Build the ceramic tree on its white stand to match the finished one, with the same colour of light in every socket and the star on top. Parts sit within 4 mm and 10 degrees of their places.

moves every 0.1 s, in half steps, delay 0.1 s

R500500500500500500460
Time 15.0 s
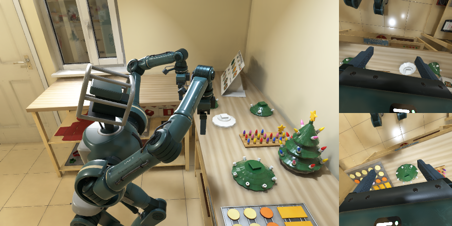C531 R530630441499600501510499600110e494609385 L513638530500600501511498599110e449608562

R516514501499498496460e500500498 L489496518506500499500
R541536503500494490461e499498496 L471490544512500498500e464502504
R564554505501492486500e500502498 L456484569520500496500e436494495
R576562505501490484500e510514500 L446478583526500495500e418486482
R582566505501490482500e521526502 L439474588528500495500e418496486
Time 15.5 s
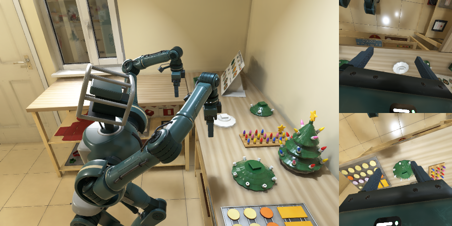C531 R540639442507600501505498600073e494609385 L506636541503599512510488599110e442608563

R584568505500490480500 L439472590528500495500e420502486
R584568505500490480500 L437472591528500497500e424508485
R582568505502490479500 L434474587528500497500e431520492
R582566505502490479500 L435474589528500497500e439530501
R581566508500490480500 L437474591528500497500e445534502
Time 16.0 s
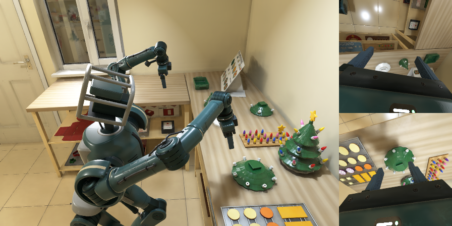C531 R562657443524597504496497600066e500618386 L489629565507593536510464593110e421610560

R575562509501490482500 L441474592528498495500e449536501
R565556511501490484500 L441474592528498495500e451536499
R550542507501494486500 L441474590528500497500e452534494
R531528505500496490500 L441476588528500497500
R516514501 L445480579522500496500
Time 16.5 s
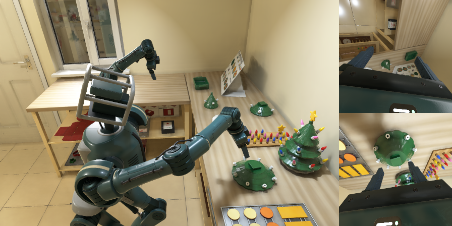C531 R579671445537593507488498599066e505628389 L473623589511581557508442581110e407620560

R506504501 L452486570516498497500
L463490553
L475494533
L487498517
hold
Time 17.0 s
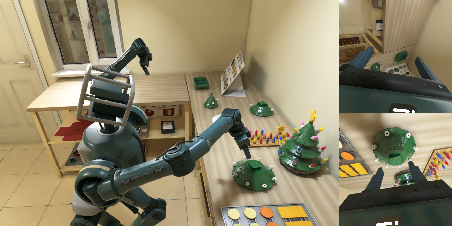C531 R580672445538592507487498599066e505629390 L463620603512576564506435576110e401626559

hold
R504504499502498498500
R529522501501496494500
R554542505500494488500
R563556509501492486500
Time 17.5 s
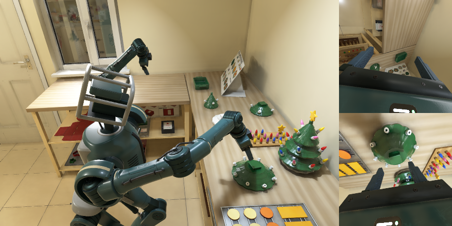C531 R584675445541591508485498599066e506631390 L463620603512576564506435576110e400627559

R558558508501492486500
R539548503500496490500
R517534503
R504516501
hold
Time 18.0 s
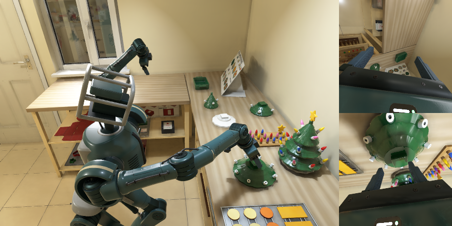C531 R595687447548587510481499598066e508640396 L463620603511576564506435576110e400627559

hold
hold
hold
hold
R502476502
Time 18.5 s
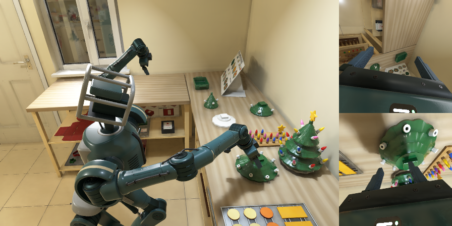C531 R595687447548587510481499598066e508641395 L463620603511576564506435576110e400627559

R508456509501498496500
R522468535501498486500
R537498556504498477500
R537520558504500477500
R529524546503500481500
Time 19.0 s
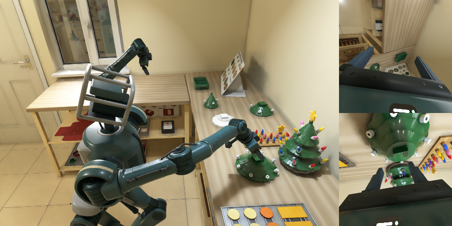C531 R600683455557581512479499598066e508641403 L463620603511576564506435576110e400627559

R515524526502500489500
R508520509
R502512500
R500504500
hold
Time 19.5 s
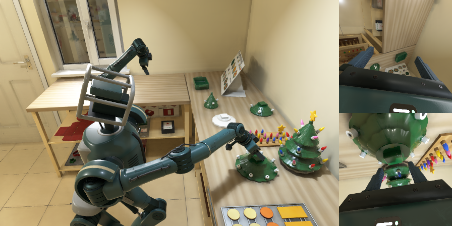C531 R603687459562577513480500598066e507646409 L463620603511576564506435576110e400627559

hold
R500512500
R498522500
R500526500
R500524500
R500518502
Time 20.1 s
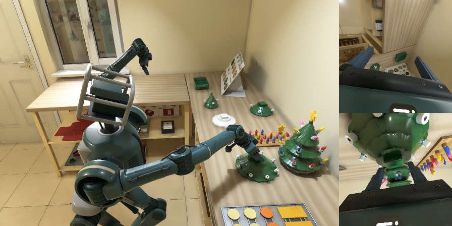C531 R603691459563577513480500598066e507648408 L463620603511576564506435576110e400627559

R500510500
hold
hold
hold
R500500500500500500464
hold
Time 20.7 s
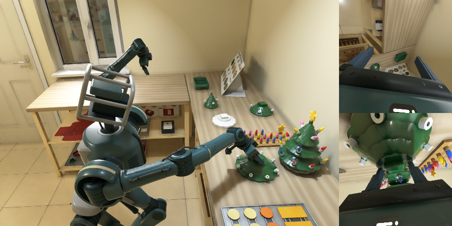C531 R603694460563577513480500598066e508649408 L463620603511576564506435576110e400627559

hold
hold
hold
hold
hold
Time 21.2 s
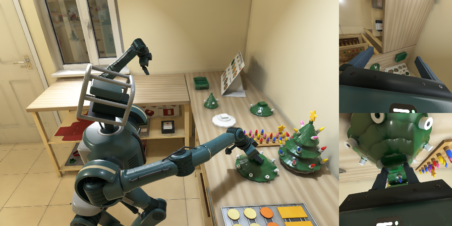C531 R603694459563577513480500598043e508649408 L463620603511576564506435576110e400627559

hold
R500484500
R500464500
R498436498
R489420496
R471426487
R452440480
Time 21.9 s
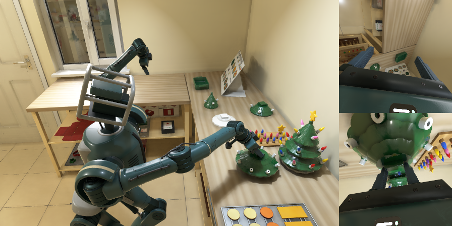C531 R602683459562577513480500598043e507643408 L463620603511576564506435576110e400627559

R442446472
R440444470
R447452475
R461466485
R478480492
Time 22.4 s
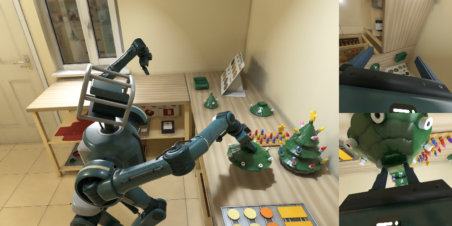C531 R588668453563577513480500598043e505627389 L463620603511576564506435576110e400627559

R491490496
hold
hold
hold
R500492500e502496498 L498494500e498494498
R498482500e502486498 L500484500e498484498
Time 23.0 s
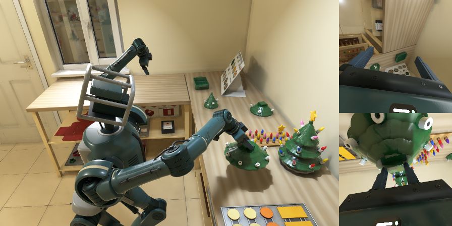C531 R585666452562577513480500598043e504625386 L463620603511576564506435576110e400627559

R498468500e500472498 L500472500e498472500
R498458500e500460500 L498460500e500462500
R500448500e498454500 L498452500e502454500
R500442500e498452500 L500446500e504450497
R500448500e498454500 L500450500e502454500
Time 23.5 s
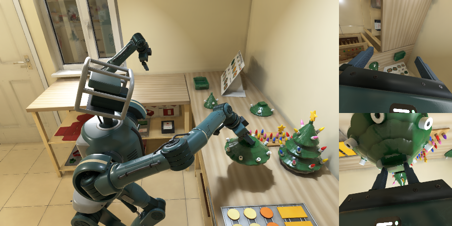C531 R585657452562577513480500598043e504617386 L463611603511576564506435576110e400618559

R498456500e500456498 L498458500e500458500
R498456500e500456498 L498458500e498458500
R498452500e500454498 L500456500e500456500
R500452498e498454498 L500456500e500456500
R500456500e498456498 L500458500e500458500
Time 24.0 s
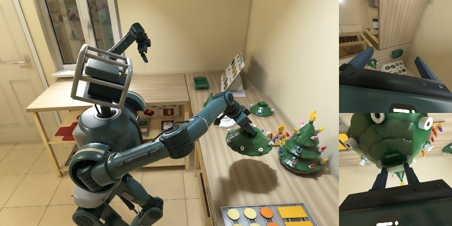C531 R585645452562577513480500598043e504605386 L463598603511576564506435576110e401606559

R500456500e500456498 L498458500e498460500
R498454500e500456498 L498456500e498458500
R498452500e498454498 L500456500e500456498
R498454500e498456500 L500458500e500458498
R500456500e500458498 L498460500e500462500
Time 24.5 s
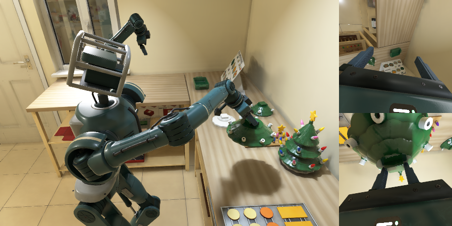C531 R585633452562577513480500598043e504594386 L463587603511576564506435576110e401594558

R498458500e500458498 L498462500e498462500
R498464500e502460498 L500468500e496464501
R498476500e502468498 L500476500e496474501
R500488500
hold
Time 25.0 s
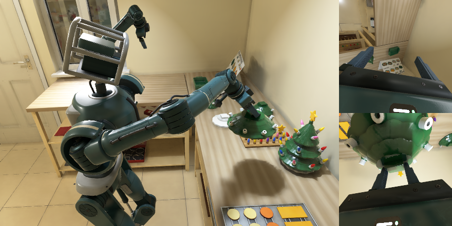C531 R585624452562577513480500598043e504583386 L463577603511576564506435576110e400584559

hold
hold
hold
hold
B502501504
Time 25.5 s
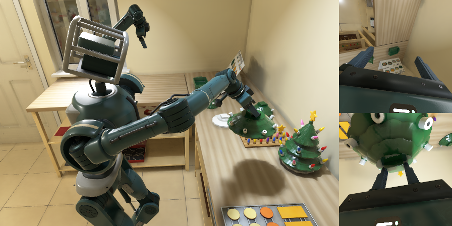C531 R585624452562577513480500598043e504583386 L463577603511576564506435576110e400584559

B505504512
B508508521
B512511530
B515514539
B519517547
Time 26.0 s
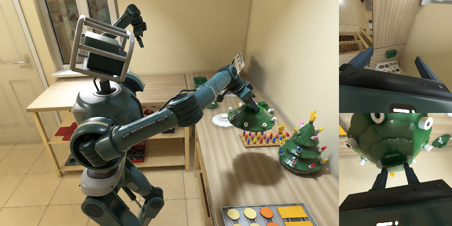C531 R588623463562577517474500597043e511583393 L457577608508576565502435576110e397584560

B521520554
B524523560
B526526566
B527527572
B528529576
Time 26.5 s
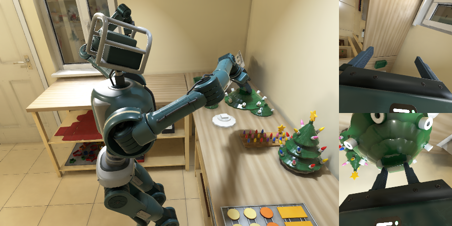C531 R594624513556577531452500588043e532583423 L433577623492576565484435574110e387584562

B530530579
B531531581
B531531582
B531531582
B531531581
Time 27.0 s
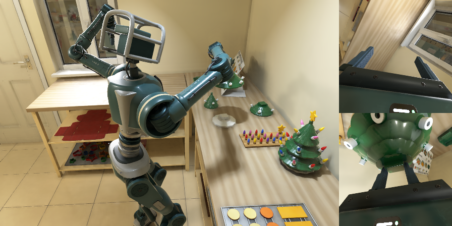C531 R583624576544577546428500570043e551583471 L397577633473576560462435566110e371584561

B530530579
B529529576
B527527572
B525525567
B523523560
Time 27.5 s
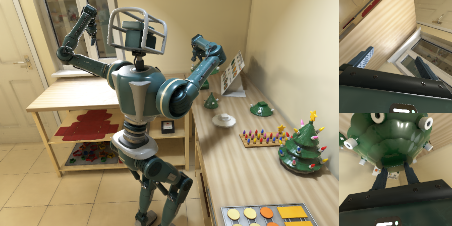C531 R556624631529577557411500546043e555583522 L361577632458576550445435553110e357584556

B521520554
B518517547
B515514539
B512511530
B509507521
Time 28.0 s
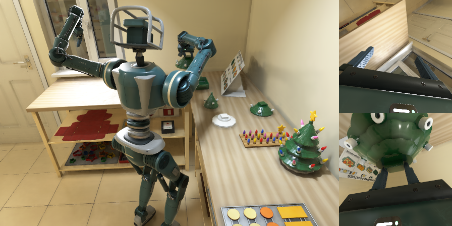C531 R531624660519577561405500530043e549583555 L339577626449576541437435542110e348584550

B505504512
hold
hold
hold
hold
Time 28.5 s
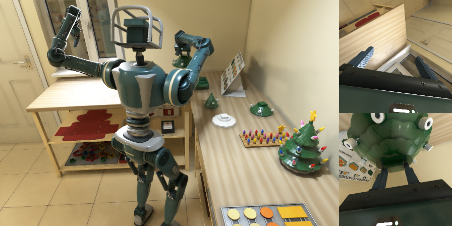C531 R527623664517577562404500527043e548583562 L336577625448576540436435540110e347584549

hold
hold
hold
R517510472500510500500
R535522447500520500500
R548532426500526500500
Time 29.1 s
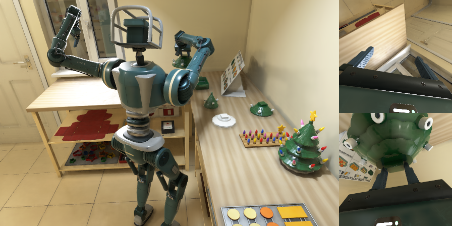C531 R528625662518577561404500529043e549583560 L336577625448576540436435540110e347584549

R550536418500530500500
R553540413500532500500
R555540413500532500500
R555542413500532500500
R555544411500532500500
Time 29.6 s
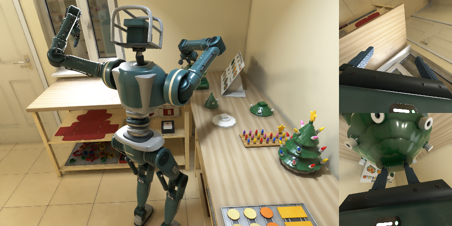C531 R542635641534577554416499554043e561579549 L336577625448576540436435540110e347584549

R553544413498532500500e530496462
R552542415498532500500
R550542416500534500500
R552542417500532498500
R547538424500528500500
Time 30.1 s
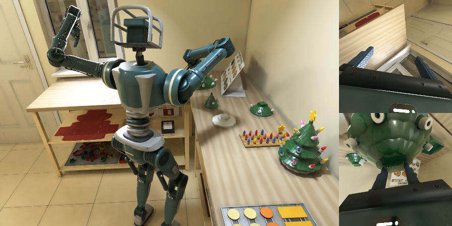C531 R556647618549577542436499577043e570579538 L336577625448576540436435540110e347584549

R537534434500524500500
R526524453498518500500
R515514473498510500500
R508504488500504500500
R501500496
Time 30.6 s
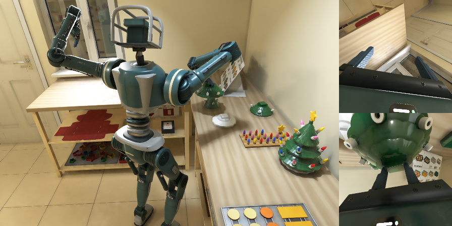C531 R565655603555577531452499587043e576582532 L336577625448576540436435540110e347584549

hold
R498496500500500498500
hold
R501498496500502500500
R517512471500510500500
